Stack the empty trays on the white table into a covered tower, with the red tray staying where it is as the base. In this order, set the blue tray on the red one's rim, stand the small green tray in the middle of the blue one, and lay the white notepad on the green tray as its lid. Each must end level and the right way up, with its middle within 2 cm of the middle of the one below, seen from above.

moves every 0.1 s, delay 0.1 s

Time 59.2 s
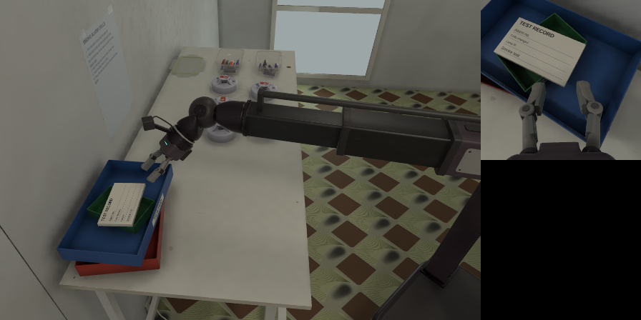C541 R450642405430561464454499589040e507613416

R519486518495500509500
R518489518496500507500
R517492516498500504500
R513495512499499502500
R508497507499499502500
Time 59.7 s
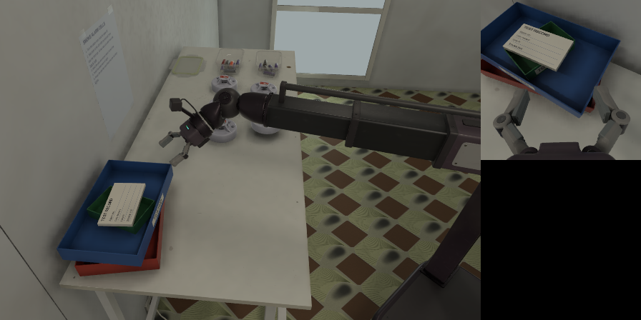C541 R459637414423550460454499589068e520613425

R503499503
hold
R500500500
hold
hold
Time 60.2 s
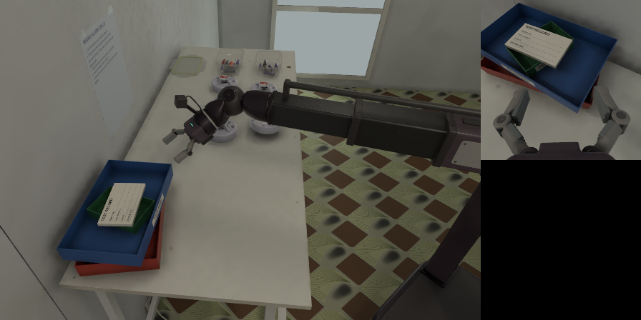C541 R461636415423548459453499588068e523613427

hold
hold
hold
hold
hold
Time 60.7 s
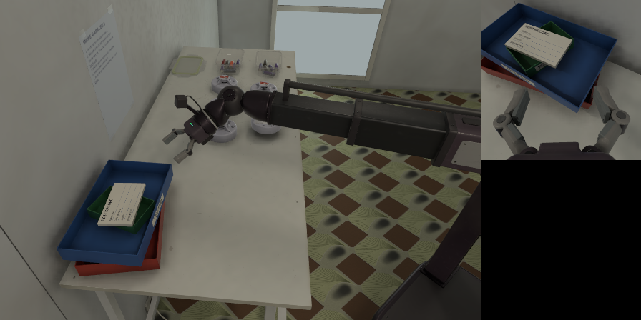C541 R461636415423548459453499588068e523613427

done
